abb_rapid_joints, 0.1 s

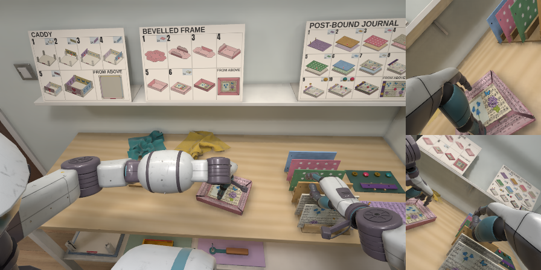R joints 63 109 -79 127 -15 -15 105, 500 -534 997, 37 3 -93, 93 7 37, 0, tips 44 95 117, 40 136 149, 7 50 80. L joints 79 7 -86 94 22 -87 67, 641 -226 859, 5 16 -99, -96 28 0, 67, tips 22 1 154, 21 -118 155, 9 -56 78. Torso joints 511. Base. Camera 35 -251 1653, 75 13 -65, 13 -99 -5
T_ROB_R: MoveAbsJ [63.4,109.1,-79.2,127.2,-14.6,-15.2,105.4], vmax, fine, tool0;
T_ROB_R: g_MoveTo 0.0;
T_ROB_R: Set_thumb [44.3,95.5,116.9];
T_ROB_R: Set_index [40.4,135.7,149.4];
T_ROB_R: Set_middle [7.4,50.1,80.3];
T_ROB_L: MoveAbsJ [78.8,6.5,-86.5,94.1,22.5,-86.8,67.1], vmax, fine, tool0;
T_ROB_L: g_MoveTo 67.0;
T_ROB_L: Set_thumb [22.1,0.6,153.7];
T_ROB_L: Set_index [21.4,-118.1,154.9];
T_ROB_L: Set_middle [8.8,-55.6,78.3];
Set_torso [510.8];
Set_base [0.0,0.0,0.0];

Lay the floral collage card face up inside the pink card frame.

T_ROB_R: MoveAbsJ [63.4,109.1,-79.2,127.3,-14.6,-15.4,105.4], vmax, fine, tool0;
T_ROB_R: Set_thumb [43.5,95.5,117.4];
T_ROB_R: Set_index [39.6,135.4,149.9];
T_ROB_R: Set_middle [7.4,49.6,80.4];
T_ROB_L: MoveAbsJ [80.7,8.8,-84.8,99.9,23.5,-89.7,67.5], vmax, fine, tool0;
T_ROB_L: g_MoveTo 75.2;
T_ROB_L: Set_thumb [22.1,7.6,153.7];
T_ROB_L: Set_index [21.4,-124.1,154.9];
T_ROB_L: Set_middle [8.8,-55.5,86.5];
